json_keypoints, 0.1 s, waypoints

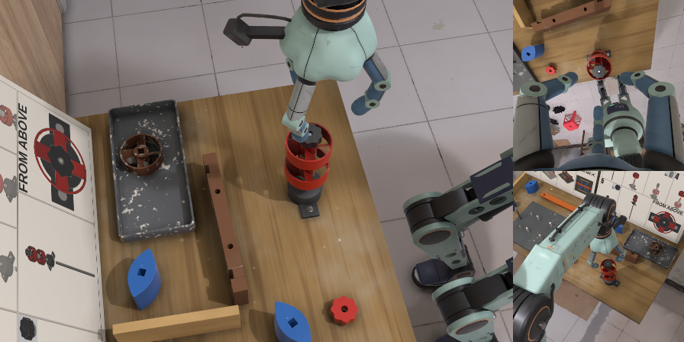R 425 34 1065, 1 -1 -100, -70 -71 0, 70, tips 0 -43 147, 38 22 146, -37 21 147. Base. Camera 590 464 1684, -10 -50 -86, -97 22 -1
{"arm": {"points": [424.5, 34.9, 1184.9, 457.1, 66.5, 1064.9, 393.8, 2.2, 1064.8], "thumb": [0.0, -42.8, 146.7], "index": [37.7, 21.8, 146.4], "middle": [-37.4, 21.5, 146.5]}, "base": [0.0, 0.0, 0.000]}

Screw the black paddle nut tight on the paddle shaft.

{"arm": {"points": [414.6, 38.0, 1212.9, 446.7, 69.9, 1092.8, 383.0, 5.4, 1092.9], "thumb": [0.0, -43.8, 146.5], "index": [38.4, 22.3, 146.5], "middle": [-37.6, 21.5, 146.6]}, "base": [-0.1, 0.0, 0.000]}
